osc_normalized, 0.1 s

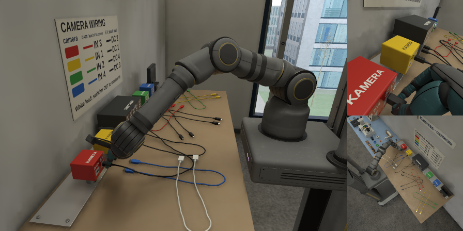R 594 169 66, 49 1 -87, 2 -100 0, 0, tips 12 30 104, 14 48 106, 6 37 56. Base. Camera 316 737 495, 13 -90 -41, -99 -14 1

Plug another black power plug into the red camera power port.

[0.003, 0.003, -0.002, 0.000, 0.000, 0.000, 0.99, 0.000, 0.000, 0.000, 0.000, 0.000, 0.000, 0.000, 0.000, 0.000, 0.000, 0.000, 0.000]
